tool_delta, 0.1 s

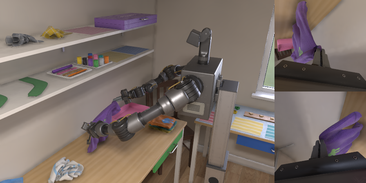R -165 827 1807, -92 38 5, 38 93 -1, 3. L -327 898 1502, -36 42 83, -85 -52 -10, 4. Base. Camera 1152, 1 38 92, 100 -2 0

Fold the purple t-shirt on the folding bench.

R486540486493500501501 L523461488503504501496
